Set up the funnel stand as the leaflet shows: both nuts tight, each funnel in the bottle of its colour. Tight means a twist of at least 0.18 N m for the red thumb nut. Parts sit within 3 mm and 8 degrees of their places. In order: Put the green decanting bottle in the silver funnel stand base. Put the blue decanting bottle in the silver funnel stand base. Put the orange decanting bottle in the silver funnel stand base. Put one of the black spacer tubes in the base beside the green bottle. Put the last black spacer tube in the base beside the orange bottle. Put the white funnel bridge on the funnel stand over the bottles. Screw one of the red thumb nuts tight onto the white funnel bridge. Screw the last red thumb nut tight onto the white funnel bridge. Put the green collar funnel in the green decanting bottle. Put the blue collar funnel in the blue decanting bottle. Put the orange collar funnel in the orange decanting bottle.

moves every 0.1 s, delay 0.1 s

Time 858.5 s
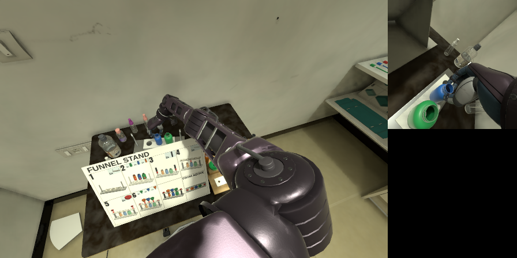C552 R451661367500600498405499468021t513522604i520558606m505555605r492536547l482535542e505592327 E458552

Rt500495500m500506500r500499503l500499503
Ri500500499r500498505l501499505
Rr500498504l500500503
R500498499i500499500r500500503
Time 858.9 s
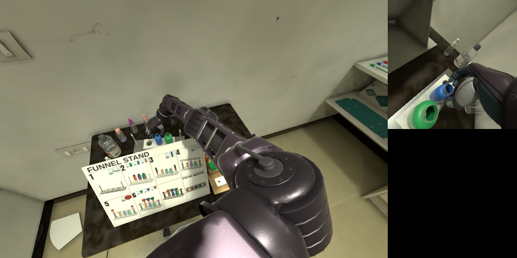C552 R451661367500600498405499468034t513516604i520563605m505563605r492535552l482533547e505592327 E458552

R500493500t500499500i500501501m500501500r500500502l500500501
R501485500
R504476499
R509467498r500499501l501500501
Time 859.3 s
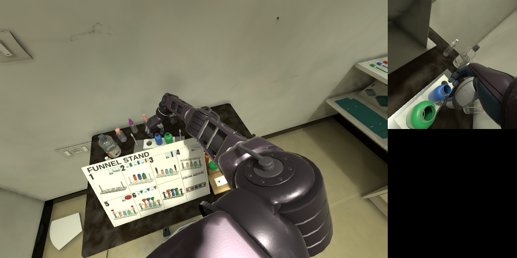C552 R451658367500600498405500468036t513515604i520564606m505563605r492534554l482533549e507592327 E458552

R520464496499500502500
R535468492499500503500r500500501e558498506
R548478488498500504500l500499501e568494502
R557488484498499504500
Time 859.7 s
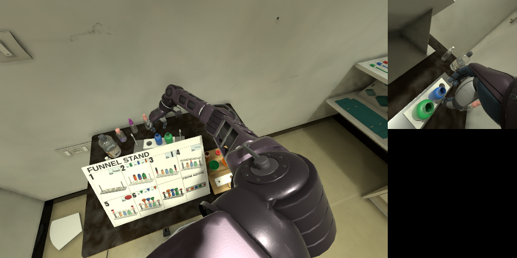C552 R459646366498600498405498468036t512515604i520564606m505564605r492534555l482533550e525593329 E458552

R558496482498499504500
R556501481
R553505480500500500500
R553508478501500499500
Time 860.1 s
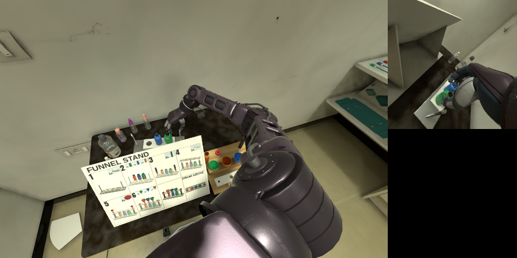C552 R483643359494600496406493467036t512515604i520564606m505564605r492534556l482532550e556589325 E458552

R552511476502501497500
R551515473502501496500
R546517472502500496500
R541518473502500497500
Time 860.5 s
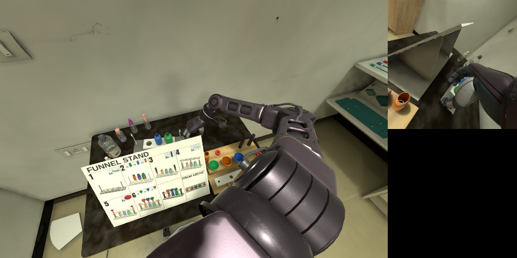C552 R504648349498600500405498468036t512515604i520564606m505564605r492534556l482532550e573579318 E458552

R530518476502500498500
R516518481
R506515487
R501508494
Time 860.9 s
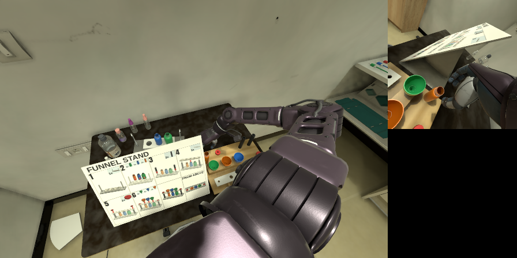C552 R514655341500600502405500468036t512515604i520564606m505564605r492534556l482532550e578575315 E458552

R500503498
hold
hold
hold
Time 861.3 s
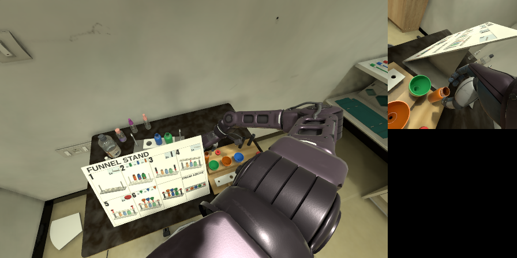C552 R515657340500600502405500468036t512515604i520564606m505564605r492534556l482532550e579575315 E458552

hold
hold
R498500499
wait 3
R498506500500500499500
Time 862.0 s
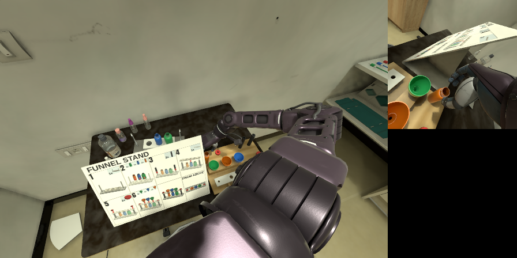C552 R514657340500600502405500468036t512515604i520564606m505564605r492534556l482532550e578576315 E458552

R497513500t500505500i500494500m500495500
R497514499
R497511499t500505500i500494500m500495500
R498506499t500504500i500494500m500495500
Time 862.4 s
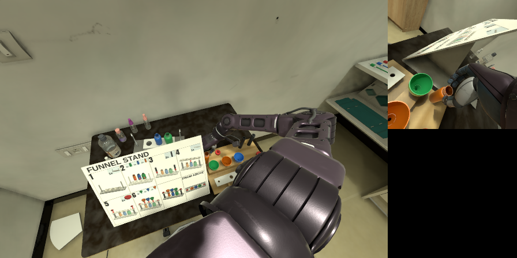C552 R514661340501600502405501468026t513519604i520558606m505559605r492534556l482532550e577581314 E458552

Rt500504500i500494500m500495500
Rt500504500i500493500m500495500
Rt500504500i500493500m500495500
Rt500499500i500496499m500495500
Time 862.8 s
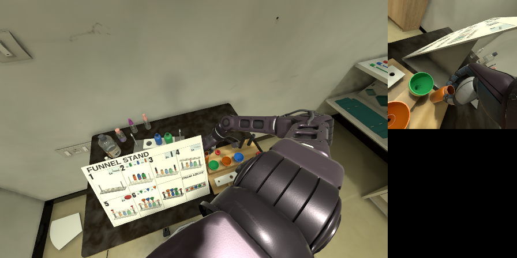C552 R514662340501600502405501468018t513522605i520552606m505554605r492534556l482532550e577581314 E458552

Rt500503500i499497499m500499500
Rt501509498i499496499m500499499r500500499l500500499
Rt501516496i499494498m500497498r500500497l501500498
Rt501516495i499493497m500495497
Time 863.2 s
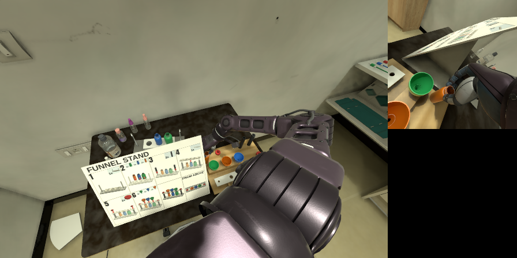C552 R514662340501600502405501468016t513523605i520550606m505553605r492534555l482532550e577581314 E458552

Ri498491497m500492497r500500497l501500498
Rt502514496l501500498
R499495500r500500498l500500498
R499487501t502512497i499493498m499493498r500500498l500500498
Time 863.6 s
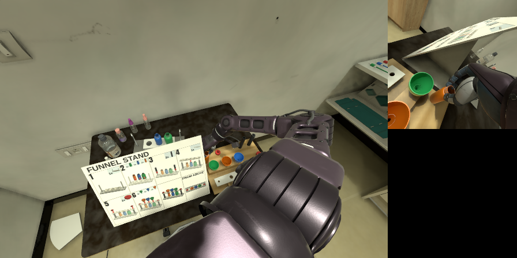C552 R514662340501600502405501468014t512524604i520549606m506553605r492534552l483533547e577581314 E458552

R497478506500501500500t502510497i499494498m499494498r500500498l500500498
R494471512r500500498
R487466519499502500500r500500498l500501498
R478462522498503499500t501511497
